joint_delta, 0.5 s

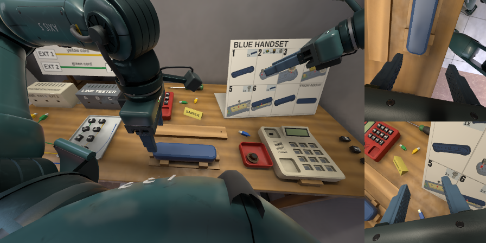R joints 117 47 -100 97 122 -55 -18, 524 -97 240, 30 63 -71, 90 -43 0, 50. L joints 117 49 -85 141 -60 92 20, 246 151 156, 1 0 -100, -96 -29 0, 68. Torso joints 290. Base. Head 21 48. Camera 103 28 396, 63 24 -74, 35 -94 0

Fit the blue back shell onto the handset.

done
